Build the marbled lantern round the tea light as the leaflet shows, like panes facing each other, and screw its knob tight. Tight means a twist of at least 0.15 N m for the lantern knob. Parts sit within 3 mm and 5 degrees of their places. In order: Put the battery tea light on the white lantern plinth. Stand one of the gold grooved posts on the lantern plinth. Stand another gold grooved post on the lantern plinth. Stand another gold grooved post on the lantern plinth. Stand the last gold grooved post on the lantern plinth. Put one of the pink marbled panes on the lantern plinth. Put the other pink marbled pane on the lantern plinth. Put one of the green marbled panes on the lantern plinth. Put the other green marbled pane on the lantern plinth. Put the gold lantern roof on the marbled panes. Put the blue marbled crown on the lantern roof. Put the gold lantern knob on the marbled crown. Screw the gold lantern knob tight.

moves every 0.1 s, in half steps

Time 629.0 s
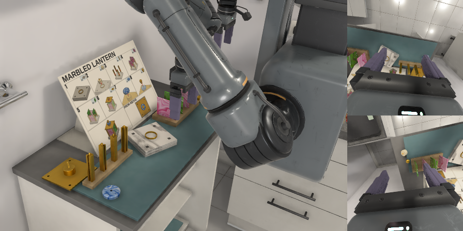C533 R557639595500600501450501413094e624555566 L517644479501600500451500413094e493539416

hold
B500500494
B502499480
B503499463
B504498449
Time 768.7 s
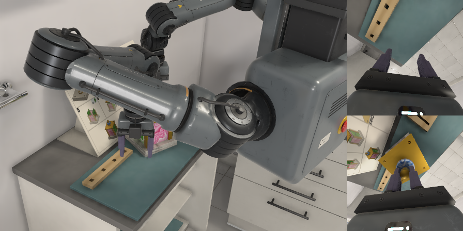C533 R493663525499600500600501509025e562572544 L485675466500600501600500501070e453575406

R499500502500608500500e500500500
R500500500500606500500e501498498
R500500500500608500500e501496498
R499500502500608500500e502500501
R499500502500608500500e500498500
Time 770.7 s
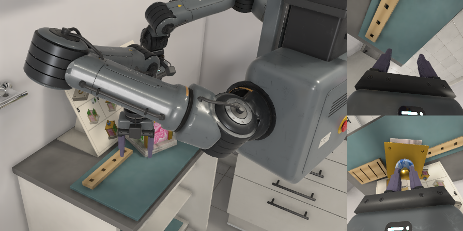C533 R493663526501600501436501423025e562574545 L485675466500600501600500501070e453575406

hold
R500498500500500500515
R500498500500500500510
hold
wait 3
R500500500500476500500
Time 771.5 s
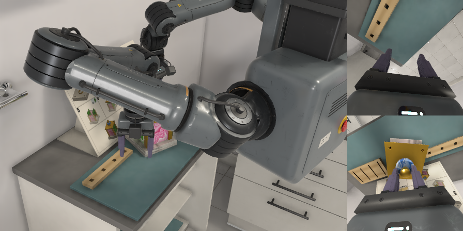C533 R493663526500600501438501421035e562574545 L485675466500600501600500501070e453575406

R501500498500432500500
R501500498500402500500e500472484
R500500500500394500500
R500498500500392500500
R500498500500392500500e500472479
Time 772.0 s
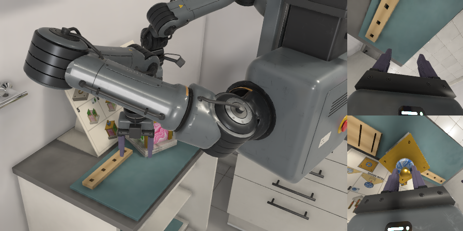C533 R493662526500600501528501404035e562568541 L485675466500600501600500501070e453575406

R498500499500392500500
R498500499500392500500e501472475
R500500500500394500500
R503500499500394500500
R500500500500392500500
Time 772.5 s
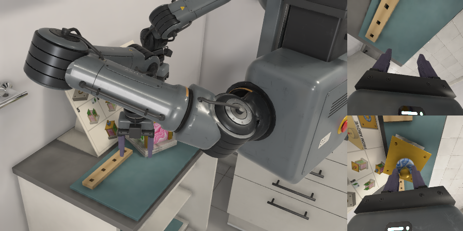C533 R492662525499600500597501475035e562560535 L485675466500600501600500501070e453575406

R500500500500392500500e499486486
R500500500500392500500e499496497
R500500500500392500500e501500503
R499500502500394500500e502500501
R502500501500394500500e502498501
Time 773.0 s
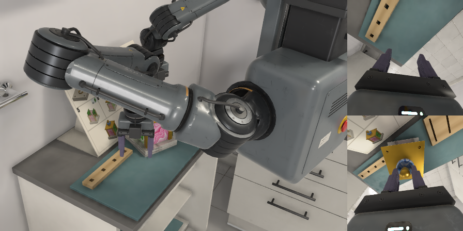C533 R493663525500600500571500571035e562558533 L485675466500600501600500501070e453575406

R502500501500392500500e502498501
R500500500500392500500e501498498
R498500499500392500500e500496496
R498498499500392500500e499498497
R500498500500392500500e500500500
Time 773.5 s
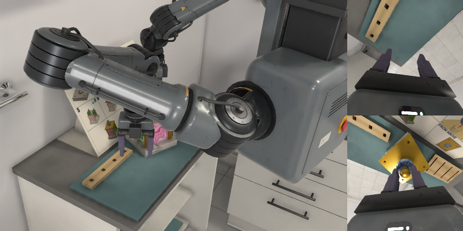C533 R493662525500600500474500597035e562558532 L485675466500600501600500501070e453575406

R500500500500394500500e500500500
R500500500500394500500e501498498
R500500500500392500500e500500500
R502500501500416500500
R502500501500462500500
